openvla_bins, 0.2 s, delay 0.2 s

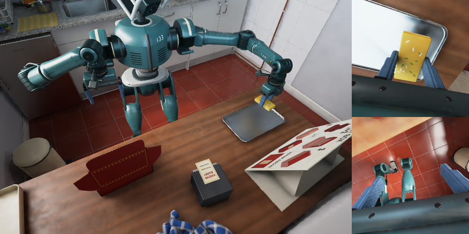R -281 -80 812, -1 66 75, -95 23 -21, 110. L 449 -76 995, -1 67 75, 84 -40 36, 46. Base. Camera 1637, 1 -66 -75

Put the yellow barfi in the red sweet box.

128 128 128 128 128 128 255 104 137 113 128 136 137 100 128 128 128
